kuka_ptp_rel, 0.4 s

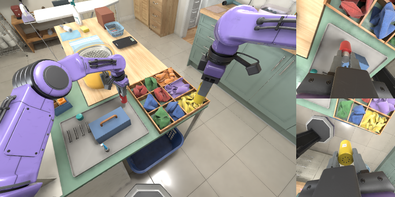R joints 154 40 40 110 -20 -93 10, 448 -200 391, 0 0 -100, 89 -46 0, 38. L joints 108 3 24 56 -10 -67 2, 634 151 147, 0 0 -100, -62 -79 0, 23. Torso joints 833. Base. Head 0 52. Camera 126 0 742, 62 0 -79, 0 -100 0

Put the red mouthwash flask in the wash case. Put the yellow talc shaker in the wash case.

R: GRIP(0.4)
L: PTP_REL {A1 4.25, A2 1.14, A3 1.39, A4 1.85, A5 0.77, A6 -3.73, A7 1.69}
L: GRIP(0.0)
